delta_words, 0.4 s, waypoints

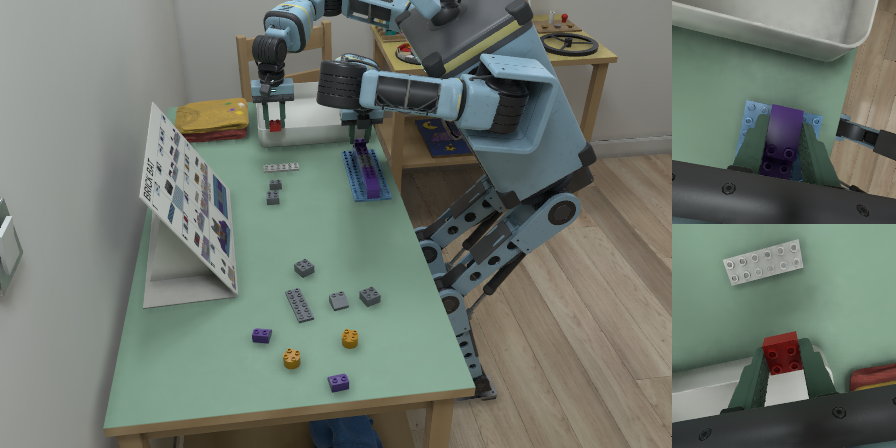R -178 796 1626, 0 100 -1, -99 0 -12, 31. L 54 838 1611, -5 95 30, 99 1 12, 31. Base. Camera 893, -1 57 82, 100 1 0

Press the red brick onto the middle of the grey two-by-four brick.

R close 31 L down 5 near 4 tipaway 0 close 31 B500500500
